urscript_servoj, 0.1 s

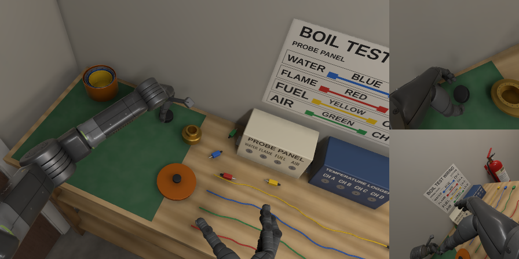R joints 42 3 -41 137 0 -90 113, 414 59 358, 43 89 -18, 90 -44 -3, 96, tips 15 -12 123, 21 106 124, 4 106 125, -13 107 122, -28 104 102. L joints 48 43 -28 63 25 -71 43, 595 518 41, 0 1 -100, -76 -66 0, 64, tips 15 -7 124, 24 -86 125, 6 -87 125, -10 -41 65, -21 -39 59. Torso joints 329. Base. Camera 218 -16 887, 40 40 -82, 78 -62 7
servoj([0.7381, 0.0522, -0.7163, 2.3980, -0.0049, -1.5702, 1.9742]) # right
rq_move(0) # right
set_thumb([0.015, -0.012, 0.123]) # right
set_index([0.021, 0.106, 0.124]) # right
set_middle([0.004, 0.106, 0.125]) # right
set_ring([-0.013, 0.107, 0.122]) # right
set_little([-0.028, 0.104, 0.102]) # right
servoj([0.8314, 0.7553, -0.4801, 1.1065, 0.4340, -1.2401, 0.7454]) # left
rq_move(86) # left
set_thumb([0.015, -0.007, 0.124]) # left
set_index([0.024, -0.086, 0.125]) # left
set_middle([0.006, -0.087, 0.125]) # left
set_ring([-0.010, -0.041, 0.065]) # left
set_little([-0.021, -0.039, 0.059]) # left
set_torso([0.329])
set_base([0.000, 0.000, 0.0000])

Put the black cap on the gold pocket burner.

servoj([0.8131, 0.7432, -0.4814, 1.0822, 0.4229, -1.2030, 0.7520]) # left
rq_move(80) # left
set_thumb([0.015, -0.006, 0.124]) # left
set_index([0.023, -0.087, 0.125]) # left
set_ring([-0.010, -0.041, 0.066]) # left
set_little([-0.021, -0.038, 0.059]) # left
set_base([0.000, 0.000, -0.0002])
